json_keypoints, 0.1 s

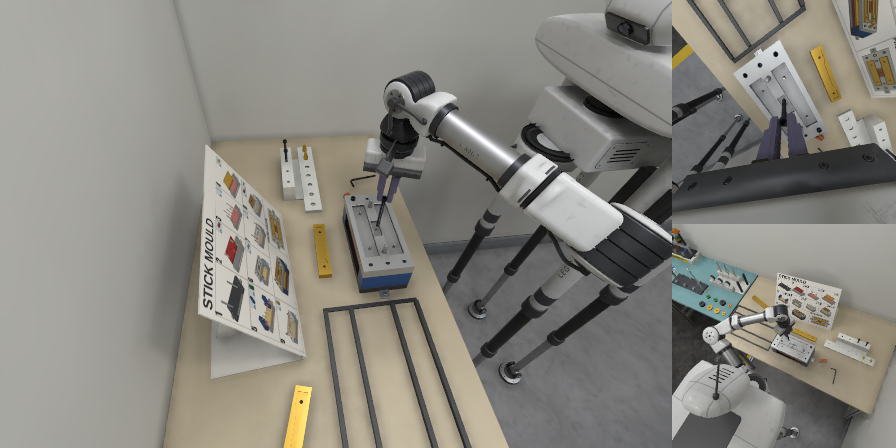R 594 11 1092, 1 -1 -100, 94 -33 1, 11. Base. Camera 813 497 1564, -16 -65 -74, -98 18 5
{"arm": {"points": [593.2, 12.6, 1212.0, 579.9, 16.4, 1091.9, 608.7, 6.2, 1092.2]}, "base": [0.0, 0.0, 0.000]}

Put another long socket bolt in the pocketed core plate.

{"arm": {"points": [567.0, 61.0, 1215.2, 557.2, 60.2, 1095.2, 577.3, 60.0, 1095.2]}, "base": [0.1, -0.1, 0.000]}
